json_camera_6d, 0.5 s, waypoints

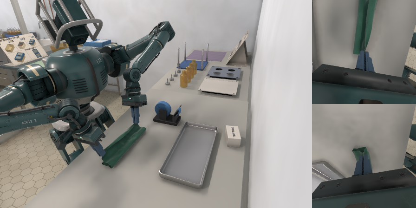R -204 179 746, 32 77 56, -84 -5 55, 2. L -92 77 927, 7 98 19, -83 -5 55, 2. Base. Camera 1440, -5 -88 -48
{"right": {"position": [-0.204, 0.179, 0.746], "rotation": [-0.444, 0.642, -0.626, -0.836, -0.045, 0.546], "gripper": 0.002}, "left": {"position": [-0.092, 0.077, 0.927], "rotation": [-0.547, 0.196, -0.814, -0.835, -0.047, 0.549], "gripper": 0.002}, "base": [0.000, 0.000, 0.000]}

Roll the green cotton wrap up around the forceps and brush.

{"right": {"position": [-0.222, 0.191, 0.763], "rotation": [-0.424, 0.642, -0.639, -0.813, 0.041, 0.581], "gripper": 0.003}, "left": {"position": [-0.107, 0.088, 0.945], "rotation": [-0.566, 0.195, -0.801, -0.812, 0.039, 0.583], "gripper": 0.003}, "base": [0.000, 0.000, 0.000]}
